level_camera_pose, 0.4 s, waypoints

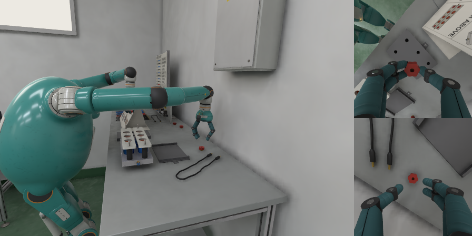R 144 312 949, -2 100 1, -88 -3 47, 40, tips 0 -29 146, 12 28 147, -12 28 147. L -288 221 1164, -1 100 -3, 48 3 88, 22, tips 0 20 145, 12 -20 146, -12 -18 146. Base. Camera 390, 1 22 98, 100 -2 0
R536578487498600501412497547040t500500500i500500500m500500500 L428555541499600497548503588022t500500500i500500500m500500500 B500500500

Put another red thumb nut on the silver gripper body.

L428555541499600498548503588007t500485494i500513496m500510496 B501501512
